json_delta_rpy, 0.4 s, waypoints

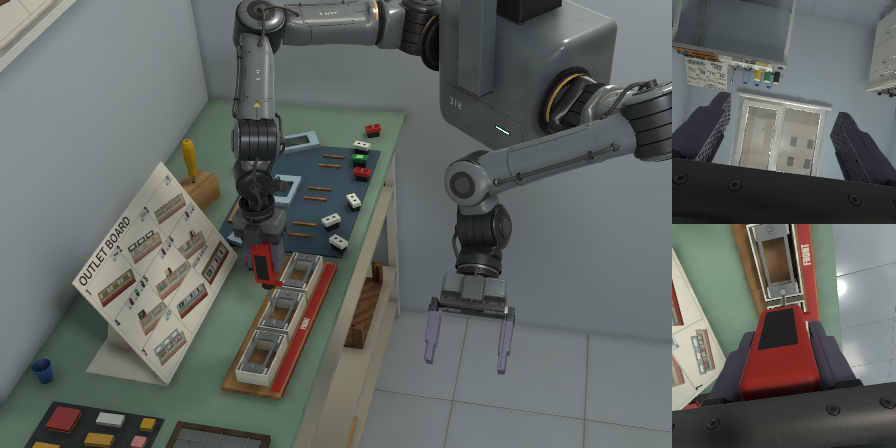R 522 -150 227, 1 0 -100, -62 79 0, 46. L 511 431 420, 66 56 -50, -64 77 0, 94. Base. Camera 1136 1103 1403, -42 -66 -62, -81 58 -7

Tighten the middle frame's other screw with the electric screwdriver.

{"right": {"position": {"x": -0.4, "y": -2.1, "z": -4.1}, "rotation": {"roll": -0.2, "pitch": 0.7, "yaw": -0.5}, "grip": 0.39}, "left": {"position": {"x": 0.2, "y": -0.1, "z": -0.2}}, "base": {"forward": 0.0, "left": 0.2, "turn_left": 0.0}}
